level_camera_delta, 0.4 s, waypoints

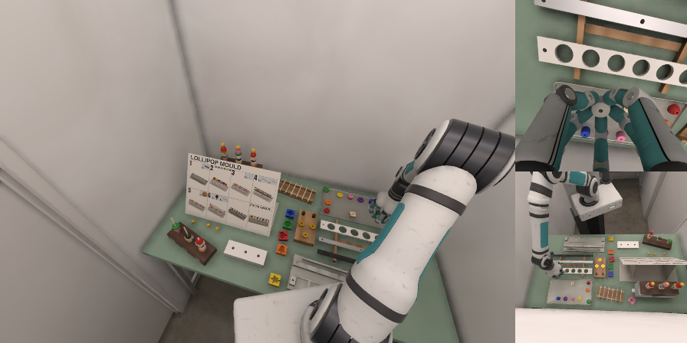R 509 766 476, 0 100 1, -49 0 87, 20, tips 0 -18 146, 17 -6 146, 10 14 146, -11 15 146, -18 -6 146. Base. Camera 878, 0 72 70, 100 0 0

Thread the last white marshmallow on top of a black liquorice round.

R398483493500501501485t500510495i486504492m490487491r508489492l514506493 B500500500
